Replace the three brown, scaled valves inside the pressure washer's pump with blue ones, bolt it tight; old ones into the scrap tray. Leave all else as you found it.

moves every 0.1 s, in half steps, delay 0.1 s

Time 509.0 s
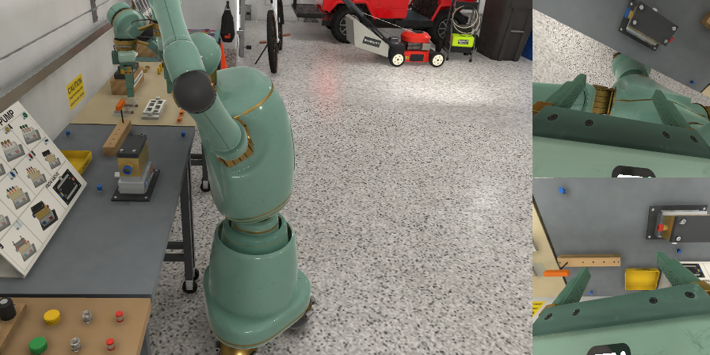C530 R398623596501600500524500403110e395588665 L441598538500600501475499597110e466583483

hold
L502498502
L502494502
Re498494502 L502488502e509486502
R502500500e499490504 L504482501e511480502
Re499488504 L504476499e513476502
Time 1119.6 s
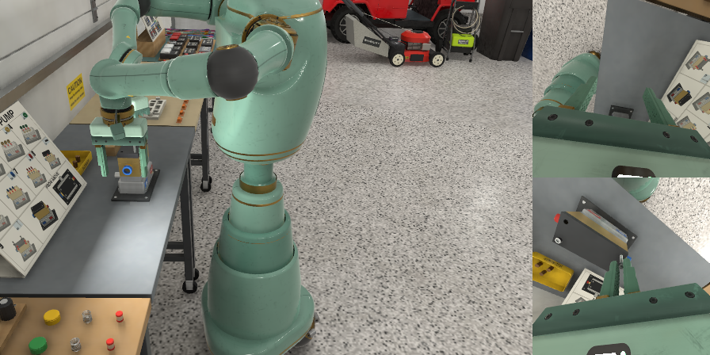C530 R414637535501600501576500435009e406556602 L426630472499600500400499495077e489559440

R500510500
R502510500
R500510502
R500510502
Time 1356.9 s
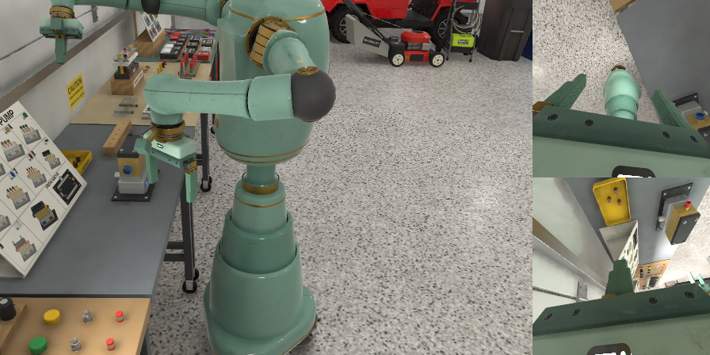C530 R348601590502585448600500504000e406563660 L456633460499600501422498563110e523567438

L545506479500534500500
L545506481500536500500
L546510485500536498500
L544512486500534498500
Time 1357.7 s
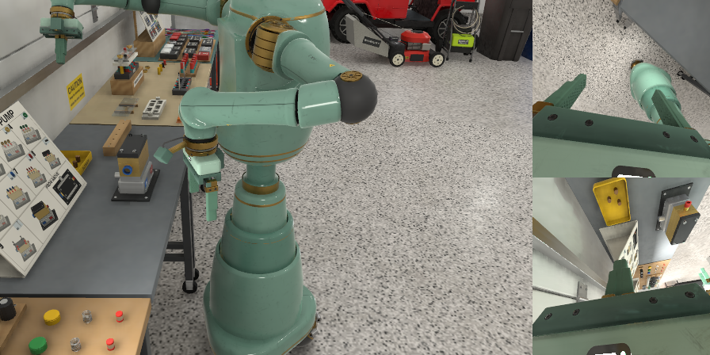C530 R348601590502585448600500503000e406563660 L473637453499600501459499591110e543570445

L522510496500516500500e496432501
L520512496502516500500e492430501
L523512494500516500500e484426503
L523512494500516500500e476424504
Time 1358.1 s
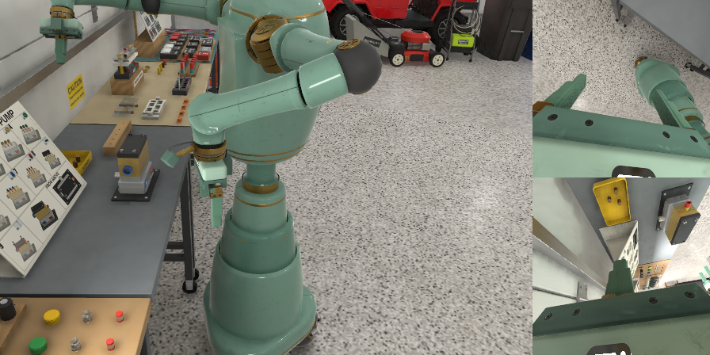C530 R348601590502585448600500503000e406563660 L477639452500600501470499596110e543556445

L525512493500518500500e462416505
L527514493500522500500e445410508
L529514492500524500500e427410512
L533518494500528500500e407416514
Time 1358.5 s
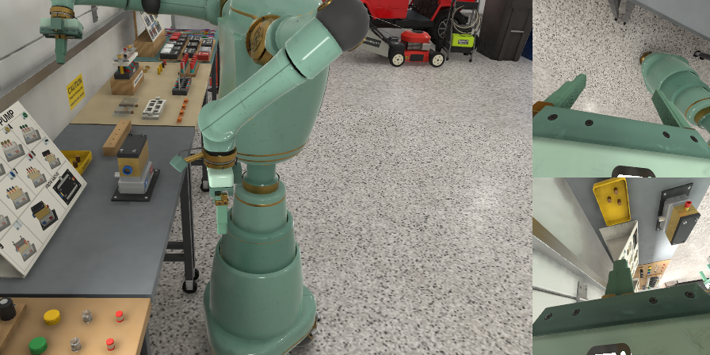C530 R348601590502585448600500503000e406563660 L482642450500600501485499599110e535538446

L537522493500532500500e393432514
L541524492500534500500e402458510
L543526492500536500500e434486504
L545524489500534500500e467504498
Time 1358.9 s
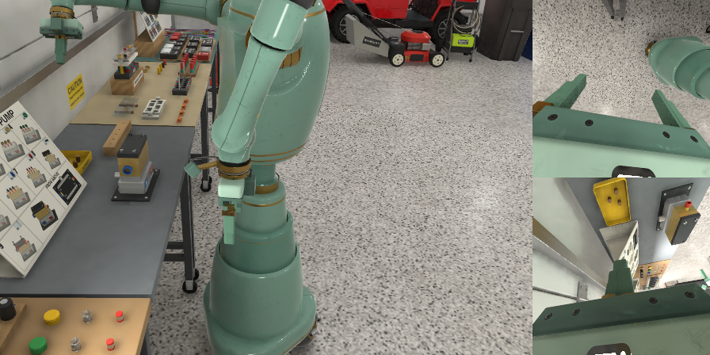C530 R348601590502585448600500503000e406563660 L490647448500600500510500599110e514524449

L545522489500532500500e489512494
L535518493500526500500
L524510496500518500500
L514504497500510500500
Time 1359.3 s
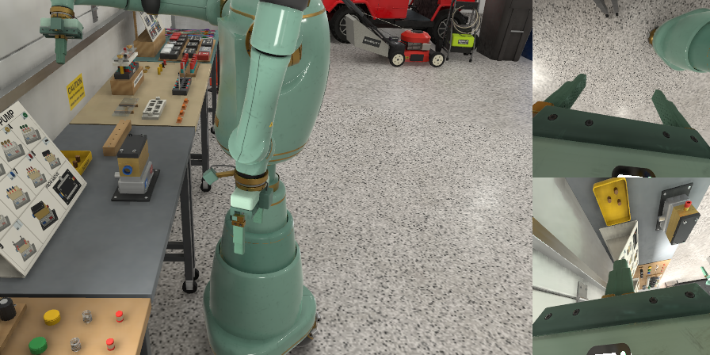C530 R348601590502585448600500503000e406563660 L498652446500600501532499595110e510525448

hold
hold
hold
R500504500 L500502502e490502500
R500514500e498512500 L500512502e488512500
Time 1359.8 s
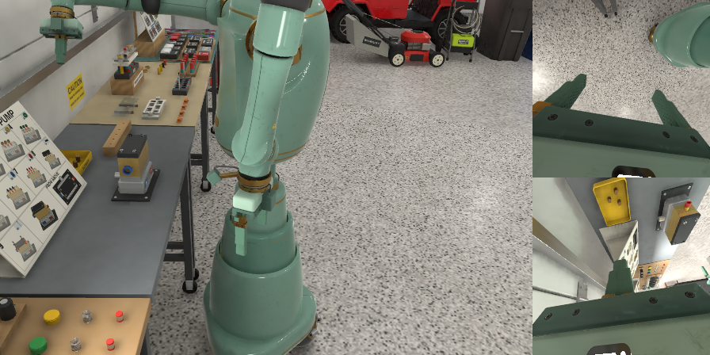C530 R348601590502585448600500503000e406563660 L499652446500600501535499594110e511526448

R500528500e496528501 L500526502e492526500
R500538500e494542503 L500538500e496538499
R500548500e494550503 L500546500e499548494
R500548500e494546503 L500546500500500498500e501548494
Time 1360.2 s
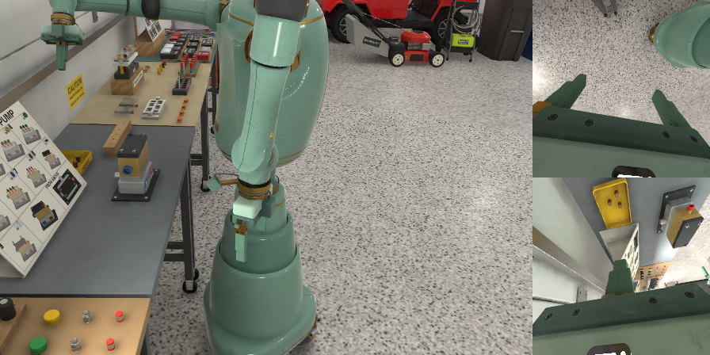C530 R348607589502585448600500504000e405569661 L499658446500600501534499594110e509531447

R500542500e494542503 L500542500e499542496
R500538500e494542503 L502538502e498540498
R500536502500500498500e494540503 L500536502e498536500
R502536502e493542505 L500536500e498538500
